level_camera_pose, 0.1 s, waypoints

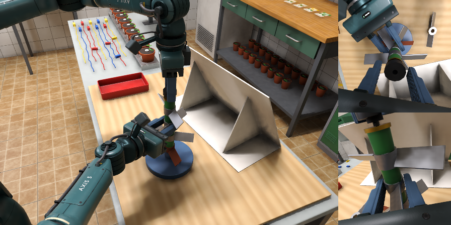R 1 486 548, 62 17 76, 78 0 -63, 33. L 4 379 551, 0 100 0, -10 0 99, 46. Camera 656, 0 63 77, 100 0 0
R500621387562517576578500437033 L501595388500600500490500599046

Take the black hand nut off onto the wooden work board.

R500622387562517577578500437000 L501595388500600500489500599007
